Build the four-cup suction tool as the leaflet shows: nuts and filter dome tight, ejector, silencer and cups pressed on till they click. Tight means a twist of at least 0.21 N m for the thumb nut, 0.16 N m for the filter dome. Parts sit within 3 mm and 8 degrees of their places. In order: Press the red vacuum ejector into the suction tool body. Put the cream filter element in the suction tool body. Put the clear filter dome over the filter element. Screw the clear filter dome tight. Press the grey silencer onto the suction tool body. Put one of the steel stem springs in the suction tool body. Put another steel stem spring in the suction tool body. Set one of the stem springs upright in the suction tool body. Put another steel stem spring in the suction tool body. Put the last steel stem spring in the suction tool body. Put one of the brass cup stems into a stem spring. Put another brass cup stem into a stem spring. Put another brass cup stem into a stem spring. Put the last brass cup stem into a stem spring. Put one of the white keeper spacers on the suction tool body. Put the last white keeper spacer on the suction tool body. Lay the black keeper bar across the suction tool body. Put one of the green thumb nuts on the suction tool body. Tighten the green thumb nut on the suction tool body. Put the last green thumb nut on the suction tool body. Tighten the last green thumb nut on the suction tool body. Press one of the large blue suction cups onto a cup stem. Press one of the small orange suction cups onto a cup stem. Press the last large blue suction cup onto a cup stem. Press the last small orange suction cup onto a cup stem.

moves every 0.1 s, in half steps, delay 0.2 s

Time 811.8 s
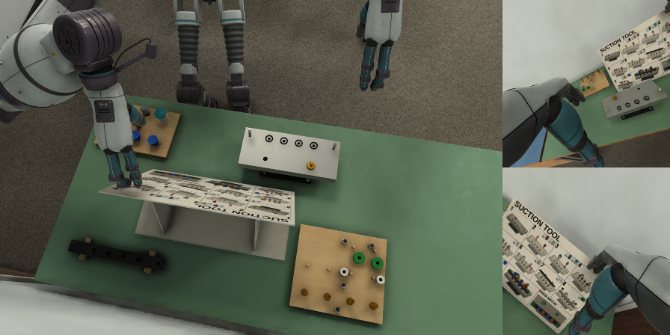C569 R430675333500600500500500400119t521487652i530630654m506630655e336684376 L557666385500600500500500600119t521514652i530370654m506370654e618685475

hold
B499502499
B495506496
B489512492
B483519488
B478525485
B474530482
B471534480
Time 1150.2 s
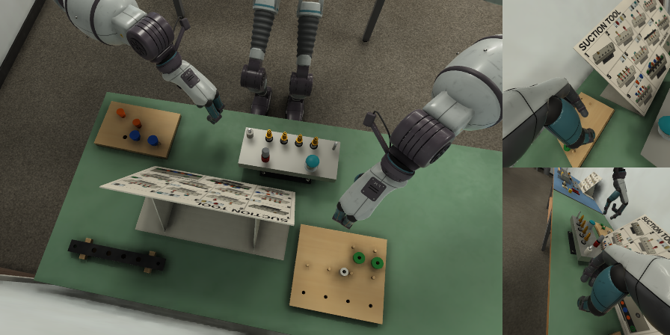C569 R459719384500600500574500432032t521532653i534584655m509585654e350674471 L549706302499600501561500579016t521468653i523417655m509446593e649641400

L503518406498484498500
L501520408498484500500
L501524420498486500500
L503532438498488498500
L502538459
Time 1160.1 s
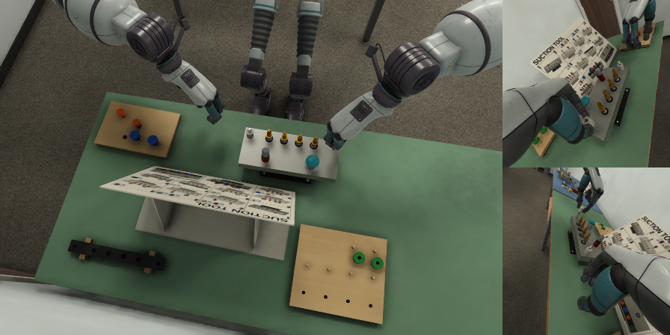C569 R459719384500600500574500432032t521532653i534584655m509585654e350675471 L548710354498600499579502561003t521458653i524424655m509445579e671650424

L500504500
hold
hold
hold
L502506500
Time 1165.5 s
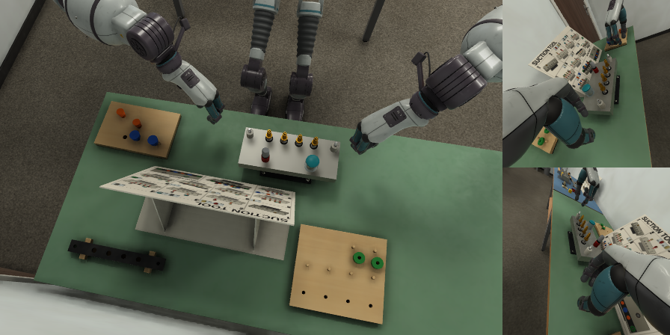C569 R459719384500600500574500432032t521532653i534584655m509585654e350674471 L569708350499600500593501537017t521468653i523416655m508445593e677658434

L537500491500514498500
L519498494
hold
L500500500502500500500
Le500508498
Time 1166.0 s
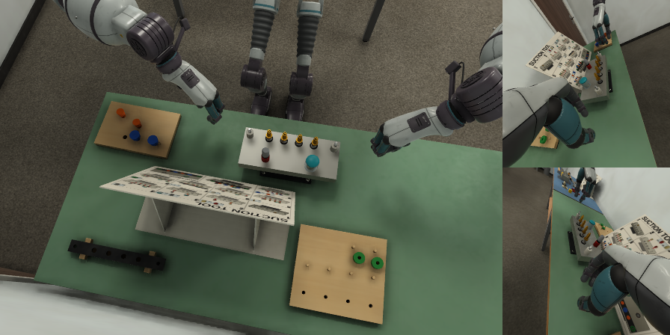C569 R459719384500600500574500432032t521532653i534584655m509585654e350674471 L579708348500600499597500525017t521468653i523416655m508445593e678659436

hold
hold
hold
hold
R485500495500504500500t500498500i500501500m500501501
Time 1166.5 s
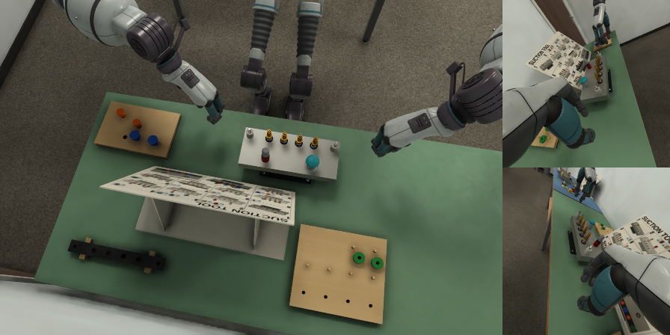C569 R459719384500600500574500432032t521532653i534584655m509585654e350675471 L579708348500600500597500525017t521468653i523416655m508445593e678660435

R467498486502508498500t500495500i500505500m500504501
R443496478501514496500t500493500i500507500m500506500e489494541
R426496473501518494500e489494549
R411494468501522494500e490494553
R408494464502524491500 Le500506498
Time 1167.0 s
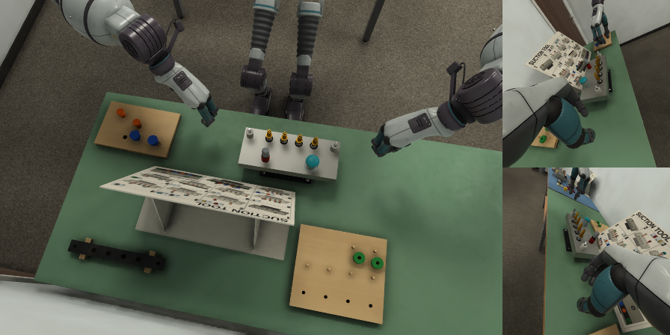C569 R451718381502600501569499427042t521527654i534590655m509589655e348674478 L579708348500600500597500525017t521468653i523416655m508445593e678659435

R407488462503524493500
R408492466503522493500
R408490464501522494500
R406494465501524494500
R407496460503524493500e497494519
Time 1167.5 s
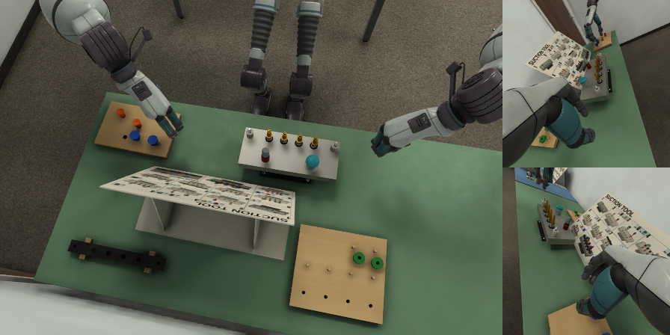C569 R429716372509600502553497415046t521525653i534591655m509591654e347675488 L579708348500600500597500525017t521468653i523416655m508445593e678660435

R409494458503524493500e498492513
R415494447503524493500
R421498437501524494500
R431502427501524494500
R441504422501524496500
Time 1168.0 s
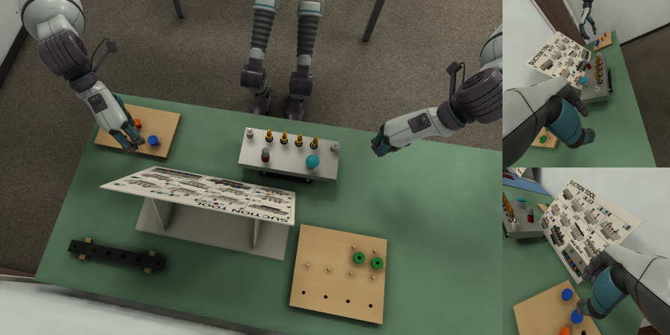C569 R406715361516599502534496406046t521525653i534591655m509591654e347674489 L579708348500600500597500525017t521468653i523416655m508445593e678660435

R454504415501524496500e510500443
R461504410501522496500e513500437
R466506407501522494500e516502432
R468508406501522494500e519504429
R466506407501522496500e521502429
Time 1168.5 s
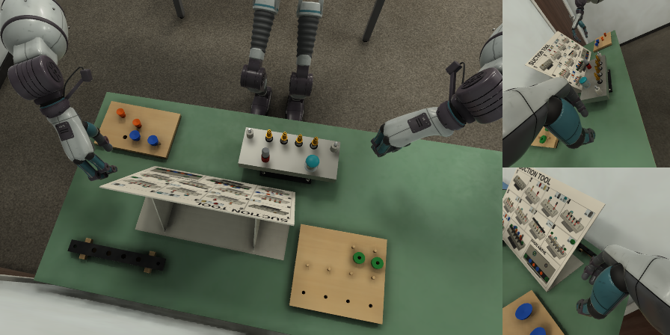C569 R393716341522598500515497401046t521525653i534591655m509591654e349675474 L579708348500600500597500525017t521468653i523416655m508445593e678660435

R464504407501522496500e524502430
R464506407501522496500e527504428
R466506407499524496500e529502427
R470510408499524496500e533504427
R475512411499522496500e535504428
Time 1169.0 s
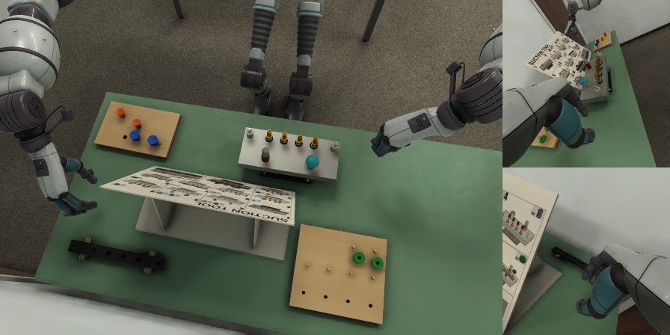C569 R384717318528596498496499400046t521525653i534591655m509591654e356676456 L579708348500600500597500525017t521468653i523416655m508445593e678660435

R490512423499518496500e534502435
R504518434500512498500
R519520448
R528522456
R536524463
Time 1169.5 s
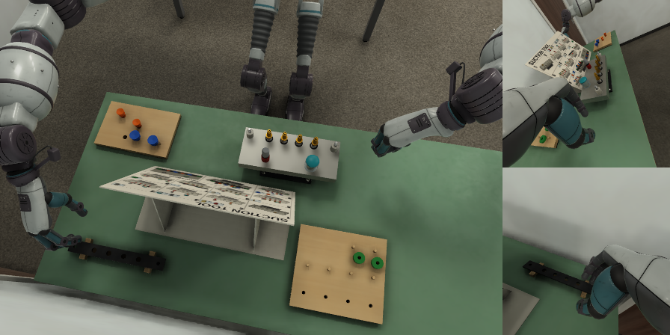C569 R380720298532595495481501402046t521525653i534591655m509591654e364677440 L579708348500600500597500525017t521468653i523416655m508445593e678660435

R538524464
R537526469
R536524473
R527522481
R522518486e510500488
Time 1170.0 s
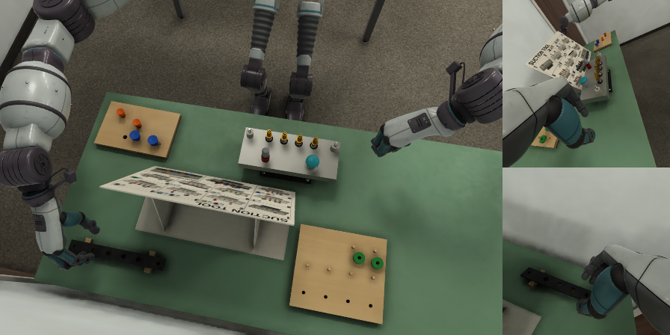C569 R389726289531595494481500402046t521525653i534591655m509591654e370680432 L579708348500600500597500525017t521468653i523416655m508445593e678660435

R515518491
R515514493
R509512496
hold
hold
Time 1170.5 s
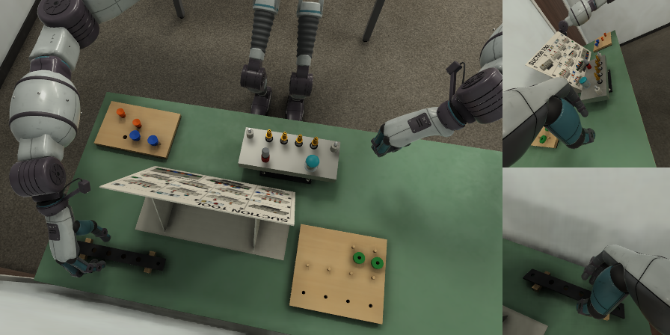C569 R394731286531595494481500402046t521525653i534591655m509591654e372681429 L579708348500600500597500525017t521468653i523416655m508445593e678660435

hold
R504508501
R506516499
R508524499
R507522497
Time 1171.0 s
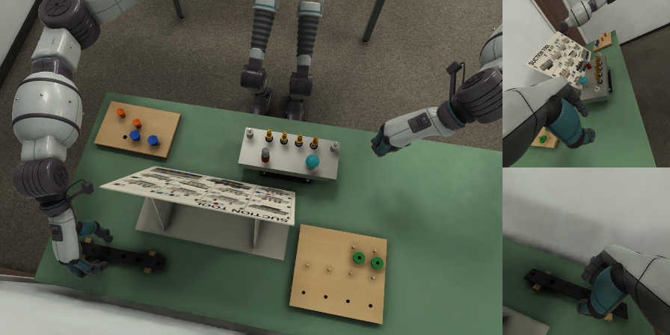C569 R394732286531595494481500402046t521525653i534591655m509591654e372681429 L579708348500600500597500525017t521468653i523416655m508445593e678660435

R508520499
R506514499 L500500500
R502512500
R502508500
R500506500
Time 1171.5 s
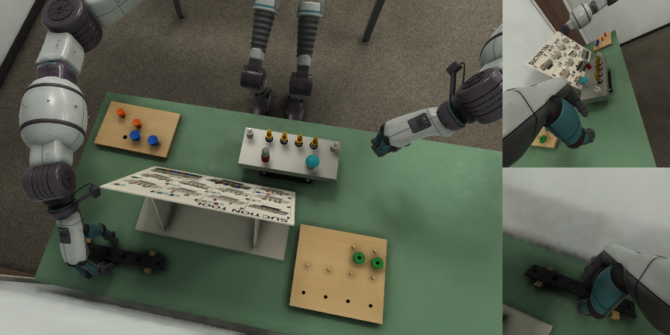C569 R396737286531595494481500402046t521525653i534591655m509591654e373684429 L579708348500600500597500525017t521468653i523416655m508445593e678660435

hold
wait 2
Rt500506500i500496500m500497500
Rt500507500i500494500m500495500
Rt500507500i500494500
Rt500505500i500494500m500495500
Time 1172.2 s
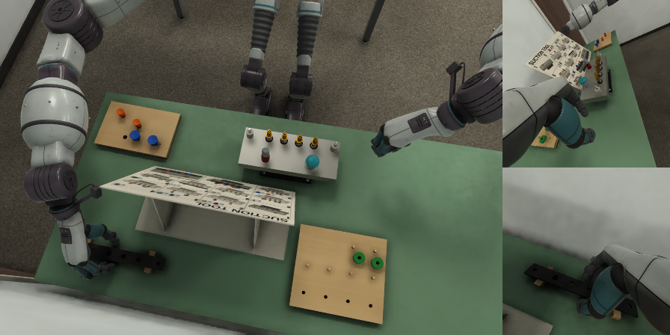C569 R396738286531595494481500402042t521527653i534589655m509590654e373684429 L579708348500600500597500525017t521468653i523416655m508445593e678660435

Rt500505500i500494500m500495500
Rt500504500i500494500
Rt500499499i500499499m500495500
Rt501506498i499496498m500498499
R500500500t502518495i499491497m500494497
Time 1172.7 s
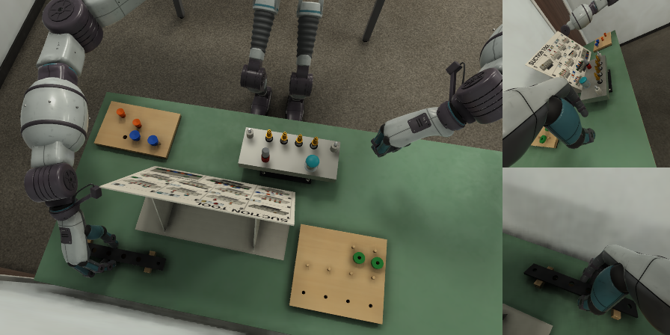C569 R396737286531595494481500402029t521533654i534582655m509583654e373684429 L579708348500600500597500525017t521468653i523416655m508445593e678660435

Rt503529492i498486497m499490496
Rt503530490i498485496m499488495
Rt503529491
Ri498484495
hold
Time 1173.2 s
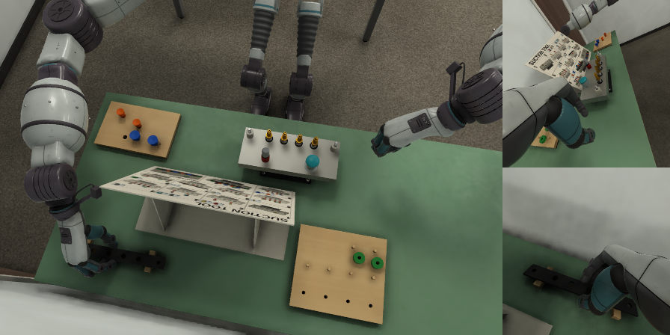C569 R396738286531595494481500402026t521536653i533582655m509582654e373684429 L579708348500600500597500525017t521468653i523416655m508445593e678660435

hold
R498496500
R498492500
R496488501
R498488500
R498490500
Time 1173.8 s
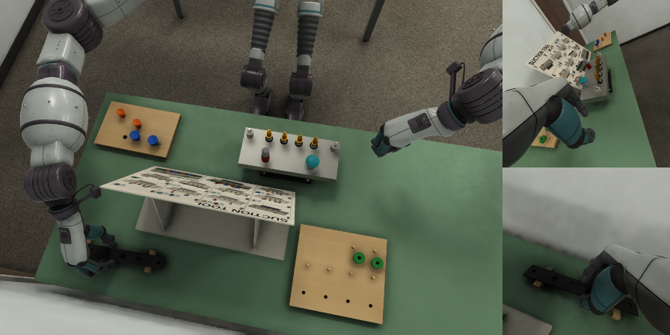C569 R396737286531595494481500402026t521535653i533581655m509582654e373684429 L579708348500600500597500525017t521468653i523416655m508445593e678660435

R498490500
R496490501
R496488501
hold
hold
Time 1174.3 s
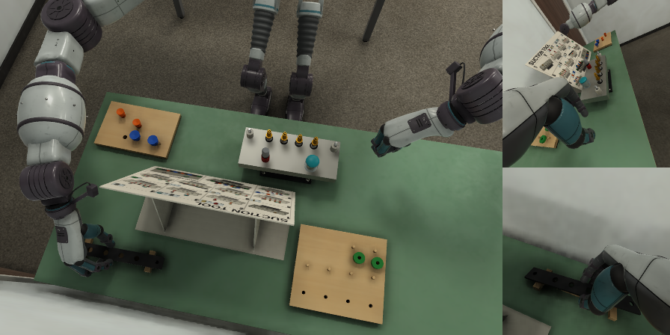C569 R395734286531595494481500402026t521535653i533581655m509582654e372683429 L579708348500600500597500525017t521468653i523416655m508445593e678660435

hold
R492496501502502498500
R484490503501502496500
R478486504499502494500
R476488504499500492500e495494505
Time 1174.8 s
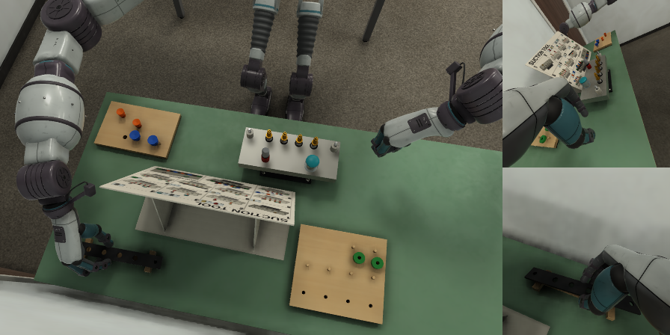C569 R393733286532595494480501402026t521535653i533581655m509582654e372682429 L579708348500600500597500525017t521468653i523416655m508445593e678660435

R476488504500500492500e497494505
R480486504501502494500
R482488503501502494500
R482488503
R486492503499500496500
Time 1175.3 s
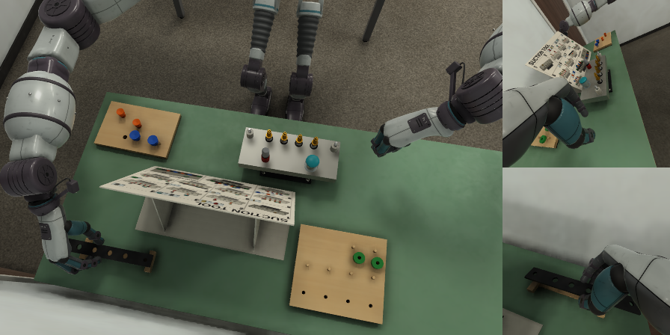C569 R388730287537593494479502402026t521535653i533581655m509582654e371682431 L579708348500600500597500525017t521468653i523416655m508445593e678660435

hold
hold
hold
R491496504
R477490508
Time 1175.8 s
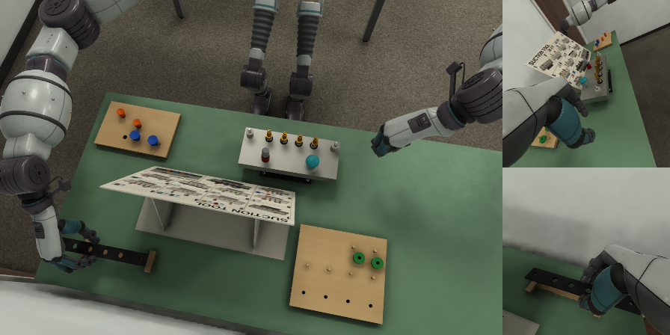C569 R387729287539592494479502402026t521535653i533581655m509582654e371682431 L579708348500600500597500525017t521468653i523416655m508445593e678660435

R462482513
R452476517
R443472519
R437472522
R435472524e487484517
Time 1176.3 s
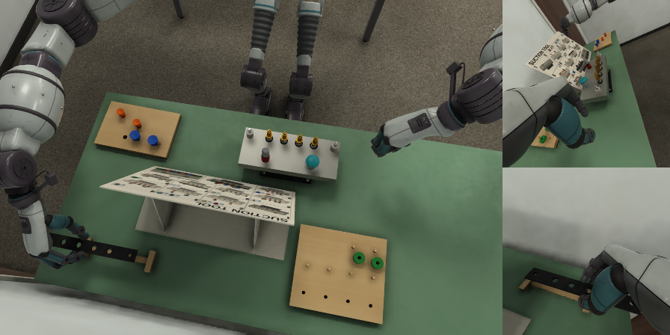C569 R377725291539592494479502402026t521535653i533581655m509582654e369681434 L579708348500600500597500525017t521468653i523416655m508445593e678660435

R438470530
R447470543
R460472556
R473474574
R490472585
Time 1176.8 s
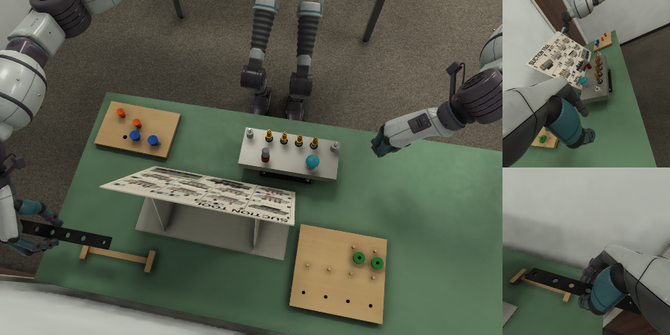C569 R363718300539592493479502402026t521536653i533581655m509582654e363678441 L579708347500600500597500525017t521468653i523416655m508445593e678660435

R506474595e451486599
R516476597
R520478596t509522493i497478494m500496500
R520482596i497476493m500497500
R520480594
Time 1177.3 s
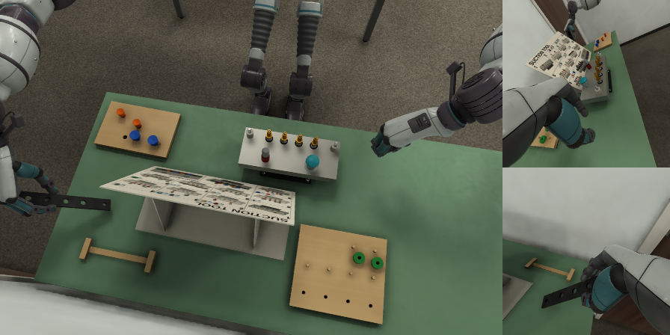C569 R364712322538592493479501402015t517542651i535584655m508570649e352676465 L579708348500600500597500525017t521468653i523416655m508445593e678660435

R520476594t509523492e478486588
R528474593e482484587
R537476589e487486580
R555480577t510523492i495476493
R571482562
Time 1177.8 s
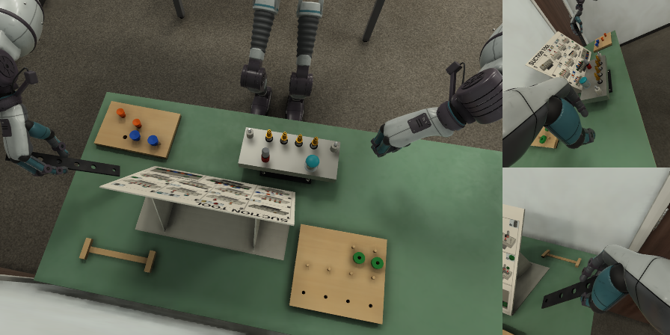C569 R370707346538592493479501402014t518542652i536583655m508568650e346674488 L579708348500600500597500525017t521468653i523416655m508445593e678660435

R586488547
R592494536t511524492i494476492
R597498527
R594498525
R596496525
